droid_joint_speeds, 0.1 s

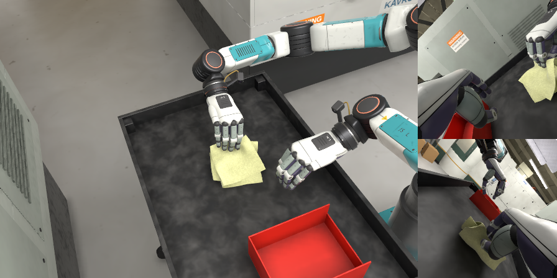R joints 66 47 -47 74 120 -78 -78, 596 -205 901, 13 38 -92, -4 92 38, 0, tips 16 40 121, 21 58 122, 3 53 124, -13 49 120, -28 52 107. L joints 115 23 -109 125 35 -86 109, 537 -19 959, 42 -2 -91, -91 4 -42, 33, tips 15 -23 122, 21 -71 123, 4 -71 123, -13 -72 120, -27 -73 108. Torso joints 303. Camera 853 438 1698, -19 -64 -74, -93 36 -8

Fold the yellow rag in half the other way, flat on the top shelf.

[-0.29, 0.11, 0.18, -0.08, 0.23, -0.02, -0.34, 1.00, 0.000, 0.000, 0.000, 0.000, 0.000, 0.000, 0.000, 0.000, 0.000, 0.000, 0.000, 0.000, 0.000, 0.000, 0.000, 0.00, -0.01, 0.00, 0.00, 0.00, 0.00, 0.00, 0.65, 0.000, 0.000, 0.000, 0.000, 0.000, 0.000, 0.000, 0.000, 0.000, 0.000, 0.000, 0.000, 0.000, 0.000, 0.000, 0.000]
